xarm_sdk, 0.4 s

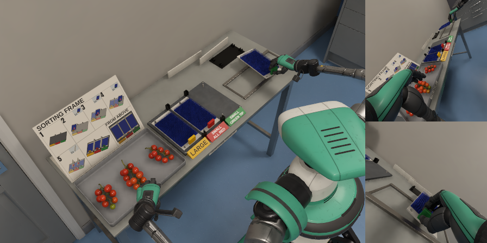R 548 -512 953, 50 3 -87, 87 5 50, 8, tips 17 36 123, 20 61 125, 4 58 124, -13 56 121, -28 58 110. L 382 419 1065, 12 -12 -98, -69 70 -17, 96, tips 15 12 123, 21 -106 124, 4 -106 125, -13 -107 122, -28 -104 102. Base. Camera -116 697 2189, 48 -41 -78, -70 -72 -5
right.set_servo_cartesian([547.6, -512.4, 952.7, 150.3, 0.0, 93.6])
right.set_gripper_position(73)
right.move_thumb(17.5, 36.3, 122.9)
right.move_index(19.7, 61.0, 125.4)
right.move_middle(3.9, 58.2, 124.2)
right.move_ring(-12.7, 55.9, 121.1)
right.move_little(-27.7, 57.8, 109.6)
left.set_servo_cartesian([382.1, 418.9, 1065.3, -170.1, -0.1, -135.2])
left.set_gripper_position(850)
left.move_thumb(15.1, 12.0, 123.1)
left.move_index(21.1, -105.7, 124.2)
left.move_middle(4.0, -106.2, 125.3)
left.move_ring(-12.5, -106.9, 121.6)
left.move_little(-28.1, -104.4, 102.2)
base.move(0.0, 0.0, 0.0)

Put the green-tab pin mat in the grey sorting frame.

right.set_servo_cartesian([548.7, -512.9, 956.4, 149.9, 0.1, 93.6])
right.set_gripper_position(0)
right.move_thumb(15.3, 57.1, 114.0)
right.move_index(19.7, 44.8, 119.3)
right.move_middle(4.3, 52.6, 121.3)
right.move_ring(-12.3, 53.5, 120.1)
right.move_little(-27.7, 57.7, 109.6)
left.set_servo_cartesian([382.1, 419.1, 1065.5, -170.0, -0.1, -135.2])
base.move(-0.1, -0.1, 0.0)
